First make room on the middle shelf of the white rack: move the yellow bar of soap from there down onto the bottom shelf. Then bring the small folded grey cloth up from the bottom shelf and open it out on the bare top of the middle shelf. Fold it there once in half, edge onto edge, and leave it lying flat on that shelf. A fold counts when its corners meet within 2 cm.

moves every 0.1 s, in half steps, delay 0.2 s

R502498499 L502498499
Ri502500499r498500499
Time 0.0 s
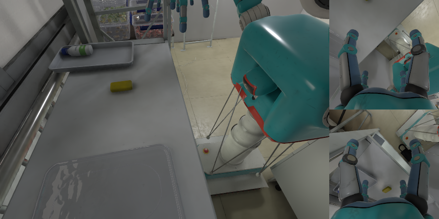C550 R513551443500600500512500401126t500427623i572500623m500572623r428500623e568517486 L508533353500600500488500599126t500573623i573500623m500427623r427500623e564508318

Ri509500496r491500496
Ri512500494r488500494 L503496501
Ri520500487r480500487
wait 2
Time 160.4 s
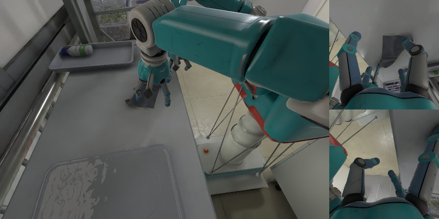C550 R519593389526591532439490579031t500478623i601500604m500522623r404500608e526534441 L491578337491597523421508439122t500568625i587500615m500432625r415500616e549524276

Ri501500496 Lt500502499r494500496
Ri501500496 L500498500500502500500t500497500i505500496m500503500r495500496
Ri501500496 L496500501498508501500t500487500m500512500r497500497
Ri501500496 L492502503496516499500
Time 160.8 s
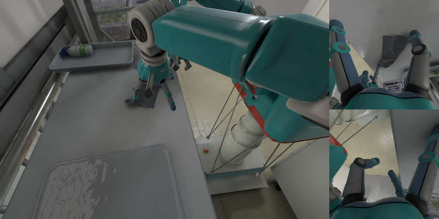C550 R519593389526591532439490579031t500478623i601500604m500522623r404500608e526534441 L491578337491597523421508439126t500572623i594500610m500428623r406500611e549525277

Ri501500496 L489504504494524500500t500490499m500510499
Ri501500496 L486506503492528503500t500494500m500511500
Ri501500496 L484506503491532503500t500495500m500511500
Ri501500496 L485506505490534501500t500495500m500505500
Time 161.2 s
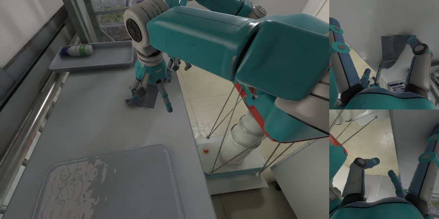C550 R519593389526591532439490579031t500478623i601500604m500522623r404500608e526534441 L488580338495598520412505452101t500557623i596500608m500443623r404500609e546527280

Ri501500496 L485506505492534501500t500494500m500504500
Ri501500496 L484506503492534503500t500502500m500505500
Ri501500496 L482508504491534503500t500492500i497500503m500521498r502500502
Ri501500496 L483508506491532503500t500498500i500500501m500501500r499500500
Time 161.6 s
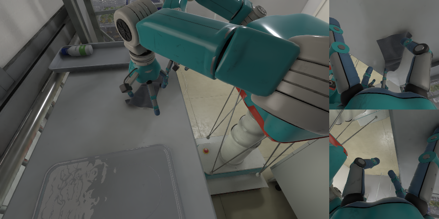C550 R519593389526591532439490578031t500478623i601500603m500522623r404500608e526534441 L485581338498599515404502473089t500551623i596500608m500449623r404500608e543531287

Ri501500497 L483506506491532503500m500499500
Ri501500497 L484506503492534503500t500500499m500491500
Ri501500497 L484506503492534501500t500499500i501500499m500495500
Ri501500497 L485506505490532501500
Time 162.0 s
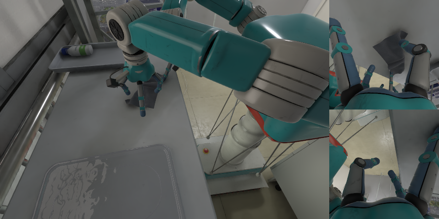C550 R519593389526591532439490579031t500478623i601500603m500522623r404500608e526534441 L481583339499600508400500498080t500549623i595500610m500455623r404500609e540535294

Ri500500497 L487506504491530503500i502500498
Ri500500497 L488504502492524503500
Ri500500497 L492502501496518501500
Ri500500497 L494502502496514501500
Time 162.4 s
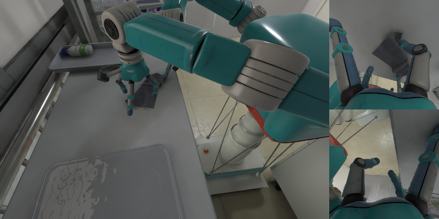C550 R519593389526591532439490578031t500478623i601500603m500522623r404500608e526534441 L478585340500600502402499522083t500548623i595500610m500452623r405500609e539539302

Ri500500497
Ri500500497
Ri500500497
Ri500500497
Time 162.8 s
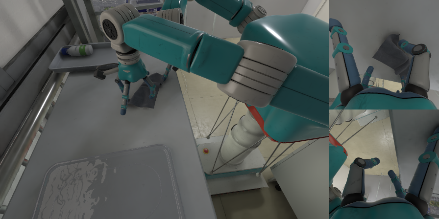C550 R519593389526591532439490579031t500478623i601500603m500522623r404500608e526534441 L476586340500600500405500530083t500548623i595500610m500452623r405500609e539540304

Ri500500497 L501498502t500498500m500502500r499500499
Ri500500497 L501510502500498500500t500495500i501500499m500508500
Ri500500497 L501526504500496500500t500499500i502500498m500502500
Ri500500497 L501534502500496500500r498500498
Ri500500497 L501536502500496500500t500501500
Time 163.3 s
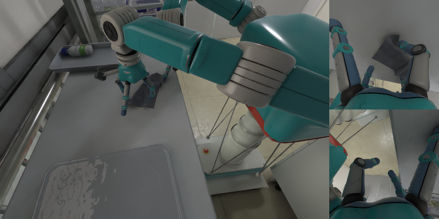C550 R519593389526591532439490579031t500478623i601500603m500522623r404500608e526534441 L476589340499600500404500529076t500545624i594500610m500456623r405500610e538541303

Ri500500497 L501530502i503500497
Ri500500497 L503522501
Ri500500497 L502512499
Ri500500497
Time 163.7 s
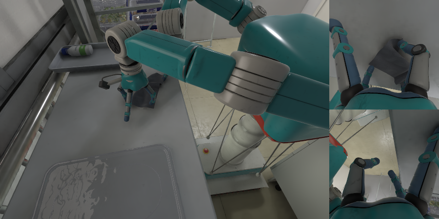C550 R519593389526591532439490579031t500478623i601500603m500522623r404500608e526534441 L476596341500600500404500527079t500546624i594500610m500454623r405500610e537544302

Ri500500498
Ri500500498
Ri500500498
Ri500500498 L500500500
Ri500500498 L500502500
Ri500500498 L503504501
Ri500500498 L503504501
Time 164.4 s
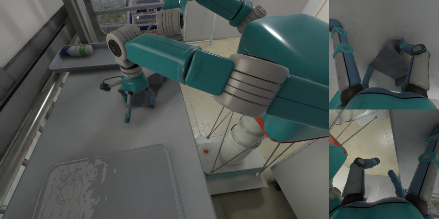C550 R519593389526591532439490579031t500478623i601500603m500522623r404500608e526534441 L476597340500600500404500527079t500546623i594500610m500454623r405500610e537545302

Ri500500497 L502506499
Ri500500497
Ri500500498
Ri500500498 Lt500500499m500498500
Ri500500498 L499506498500504500500
Ri500500498 L499506496500508500500t500502500m500496501
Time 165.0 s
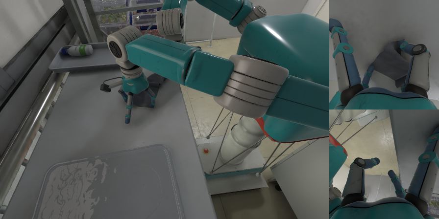C550 R519593389526591532439490579031t500478623i601500603m500522623r404500608e526534441 L476598340499600500404499527079t500547623i594500610m500454623r405500610e537545301

Ri500500498 L500504494500514500500
Ri500500498 L500504494500516500500t500504500m500495501
Ri500500498 L497506492500518500500t500503500
Ri500500498 L497506492501520502500t500504500m500495500
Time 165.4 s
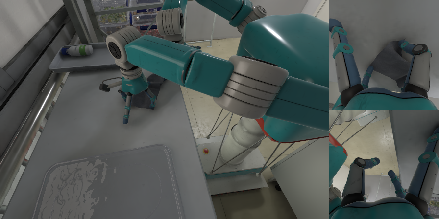C550 R519593389526591532439490579031t500478623i601500603m500522623r404500608e526534441 L476598340500600500406500535084t500549623i594500610m500451623r405500610e537545301

Ri500500498 L497504491501520502500t500504500
Ri500500498 L495506491500522500500t500505500m500496500
Ri500500498 L495506491500524500500
Ri500500498 L495504491501524502500t500504500m500497501
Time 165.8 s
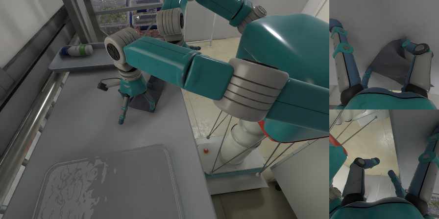C550 R519593389526591532439490579031t500478623i601500603m500522623r404500608e526534441 L475598338500600500413500549094t500553623i594500610m500446623r405500610e537546300

Ri500500498 L494504489501522502500
Ri500500498 L494506489500522500500t500503500m500498501
Ri500500498 L493506492500522500500
Ri500500498 L493504492501520502500t500503501m500499501
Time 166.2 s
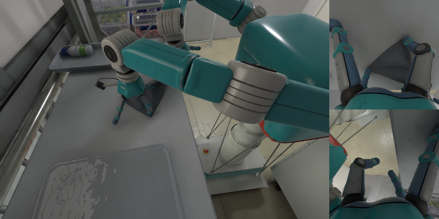C550 R519593389526591532439490579031t500478623i601500603m500522623r404500608e526534441 L474598336500600500423500564102t500557623i594500610m500442623r405500610e537547300

Ri500500498 L493506492501520502500t500502500
Ri500500498 L493506492501518502500t500503500
Ri500500498 L494506494501516502500
Ri500500498 L494506494501512502500t500501500i502500498r499500499
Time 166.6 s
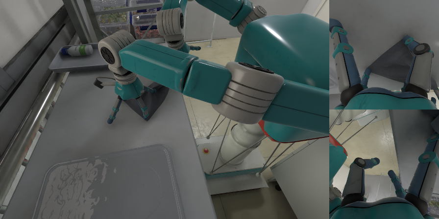C550 R519593389526591532439490579031t500478623i601500603m500522623r404500608e526534441 L473598334500600500432500573105t500559623i594500610m500440623r405500610e536548300

Ri500500498 L496506495501508502500t500492500i501500499m500509501
R501502502i500500498 Lt500485500i499500501m500520501r502500502
Ri500500498 Lt500479499i496500503m500530499r504500503
R503500501i500500498 Lt500485499i495500504m500526499r506500505
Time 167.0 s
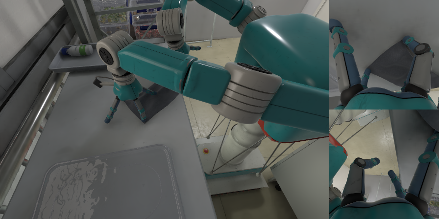C550 R519593389526591532439490579031t500478623i601500603m500522623r404500608e526534441 L472598333500600499436501577096t500552623i594500611m500443623r406500610e536548301

Ri500500498 Lt500493499i494500504m500515499r506500504
Ri500500498 Lt500495499i495500504m500507499r505500504
Ri500500498 Lt500494499i494500504m500506499r505500504
Ri500500498 L500494500500500500500t500490499i494500504m500509499r506500504
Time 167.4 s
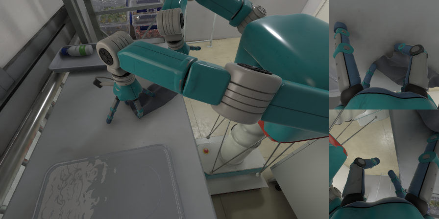C550 R519593389526591531439490579031t500478623i601500603m500522623r404500608e526534441 L472598333499600499436500577058t500538622i587500616m500466622r412500616e536548300

Ri499500498 L500476500502500499500t500493500i497500502m500505500r502500501
Ri500500498 L503460501503498501500m500502501
Ri500500498 L510458499501490502500t500508502i513500490m500490503r488500490
Ri500500498 L518462496500482500500t500517502m500482502r488500491
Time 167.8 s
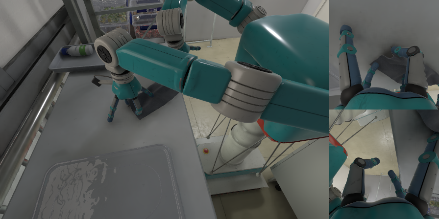C550 R519593389526591531439490579031t500478623i601500603m500522623r404500608e526534441 L472594333499600500436500577043t500529622i583500619m500472621r416500618e537546301

Ri500500498 L517472494500482500500t500524501i510500492m500476501r490500492
Ri500500498 L509488497500490500500t500521500i505500496m500478500
Ri500500498
Ri500500498
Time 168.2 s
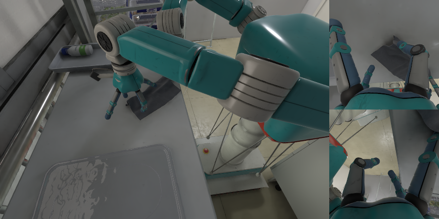C550 R519593389526591532439490579031t500478623i601500603m500522623r404500608e526534441 L474589332499600500428499569089t500552624i595500609m500449624r405500609e538542297

Ri500500498
Ri500500498
Ri500500498 Lt500502500i498500502m500498500r502500502
Ri500500498 Lt500506501i491500507m500494501r509500507
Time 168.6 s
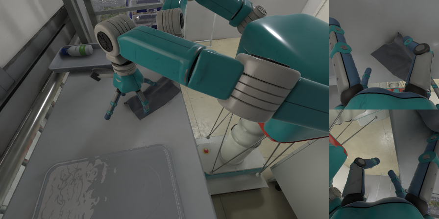C550 R519593389526591531439490579031t500478623i601500603m500522623r404500608e526534441 L474589332499600500428500569102t500558623i596500608m500442623r404500608e538542298

Ri500500498 Lt500511500i483500511m500489500r517500511
Ri500500498 Lt500511500i480500512m500488499r520500512
Ri500500498 Lt500508499i485500508m500491499r515500508
Ri500500498
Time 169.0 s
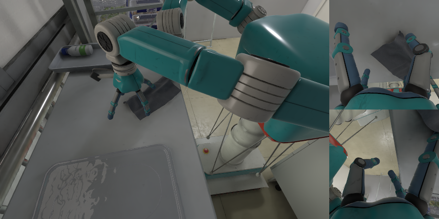C550 R519593389526591531439490579031t500478623i601500603m500522623r404500608e526534441 L474589332499600500428500569123t500568624i581500619m500432624r419500618e538542298

Ri500500498 Lt500502500i496500502r504500502
Ri500500498 Lt500501500
Ri500500498 Lt500497500i496500500m500503500r504500501
Ri499500498 L505496503504494501500t500488500i488500500m500512500r512500500
Ri499500498 L508494506510486503500t500488500i488500500m500512500r512500500
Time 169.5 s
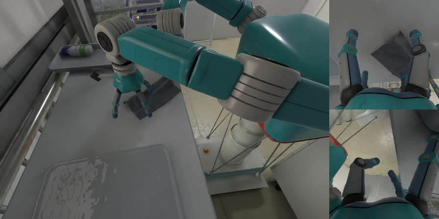C550 R519593389526591531439490579031t500478623i601500603m500522623r404500608e526534441 L474589332499600500428500569126t500572623i572500623m500428623r428500623e538542298

Ri499500498 L511492507515478506500t500490500i489500500m500511500r511500500
Ri500500498 L511492509517472507500t500494500i489500500m500511500r511500500
Ri500500498 L514492510519470506500t500495500i489500500m500511500r512500500
Ri500500498 L515494512519468506500t500495500i489500500m500511500r511500500
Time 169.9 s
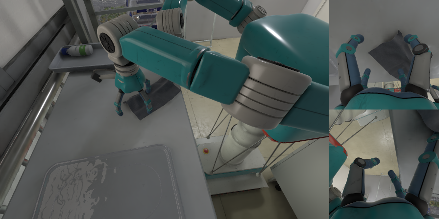C550 R519593389526591531439490579031t500478623i601500603m500522623r404500608e526534441 L476588334496600508420492559104t500559624i559500623m500441623r441500623e539540289

Ri500500498 L514494510521468506500t500494500i489500500m500511500r511500500
Ri500500498 L514492510521470506500t500493500i489500500m500511500r510500500
Ri500500498 L516492509519470506500t500492500i495500500m500505500r505500500
Ri500500498 L517492511519468506500t500491500i496500500m500504500r504500500
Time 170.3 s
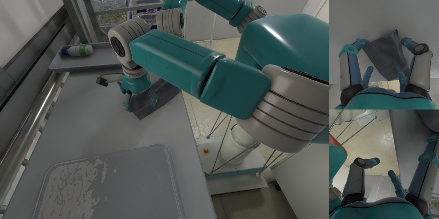C550 R519593389526591531439490579031t500478623i601500603m500522623r404500608e526534441 L479587337486597522408479534081t500551624i544500623m500456623r456500623e542537279

Ri500500498 L514494510519472506500t500491500
Ri500500498 L511496509516476505500t500497499i489500498m500512498r512500498
Ri500500498 L509496508512480504500t500498500i499500500m500501500r501500500
Ri500500498 L508496504507486502500t500499500
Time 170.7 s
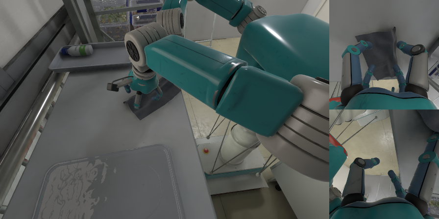C550 R519593389526591531439490579031t500478623i601500603m500522623r404500608e526534441 L481586339477593530405472513068t500541624i540500623m500460623r460500623e545535272

Ri500500498 L505496503504494501500t500498500
Ri500500498 Lm500498500r498500500
Ri500500498
Ri500500498 L502498499500500500500
